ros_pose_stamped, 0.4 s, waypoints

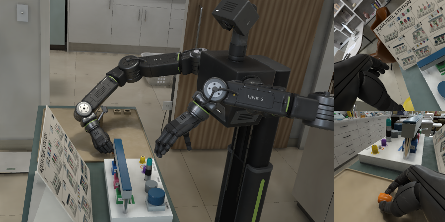R 457 -140 22, -63 11 -77, 17 99 0, 6, tips 13 26 104, 13 52 105, 5 36 60, -9 33 53, -18 32 48. L 453 344 290, 0 0 -100, -100 0 0, 81, tips 13 10 103, 18 -89 104, 3 -90 105, -11 -90 102, -24 -88 86. Base. Camera 941 1240 836, -42 -82 -39, -91 41 11
right_pose: {position: {x: 0.4568, y: -0.1395, z: 0.0216}, orientation: {x: -0.081, y: -0.936, z: -0.029, w: 0.341}}
right_gripper: {position: 0.0057}
right_thumb: {thumb_x: 0.0127, thumb_y: 0.0261, thumb_z: 0.1045}
right_index: {index_x: 0.0132, index_y: 0.0524, index_z: 0.1053}
right_middle: {middle_x: 0.0051, middle_y: 0.0364, middle_z: 0.0596}
right_ring: {ring_x: -0.0086, ring_y: 0.0334, ring_z: 0.0532}
right_little: {little_x: -0.0176, little_y: 0.0325, little_z: 0.0485}
left_pose: {position: {x: 0.4534, y: 0.3438, z: 0.2895}, orientation: {x: 0.707, y: -0.707, z: 0.000, w: 0.001}}
left_gripper: {position: 0.0806}
left_thumb: {thumb_x: 0.0126, thumb_y: 0.0103, thumb_z: 0.1033}
left_index: {index_x: 0.0177, index_y: -0.0890, index_z: 0.1043}
left_middle: {middle_x: 0.0033, middle_y: -0.0895, middle_z: 0.1053}
left_ring: {ring_x: -0.0106, ring_y: -0.0901, ring_z: 0.1021}
left_little: {little_x: -0.0237, little_y: -0.0879, little_z: 0.0857}
base: {forward: 0.0000, left: 0.0000, turn_left: 0.000}

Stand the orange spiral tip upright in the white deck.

right_pose: {position: {x: 0.4568, y: -0.1395, z: 0.0296}, orientation: {x: -0.084, y: -0.964, z: -0.022, w: 0.253}}
right_gripper: {position: 0.0000}
right_thumb: {thumb_x: 0.0136, thumb_y: 0.0347, thumb_z: 0.1025}
right_index: {index_x: 0.0140, index_y: 0.0444, index_z: 0.1033}
right_middle: {middle_x: 0.0052, middle_y: 0.0365, middle_z: 0.0557}
right_ring: {ring_x: -0.0085, ring_y: 0.0334, ring_z: 0.0505}
right_little: {little_x: -0.0173, little_y: 0.0325, little_z: 0.0454}
left_pose: {position: {x: 0.4535, y: 0.3438, z: 0.2896}, orientation: {x: 0.707, y: -0.707, z: 0.000, w: 0.001}}
base: {forward: -0.0002, left: -0.0001, turn_left: 0.000}
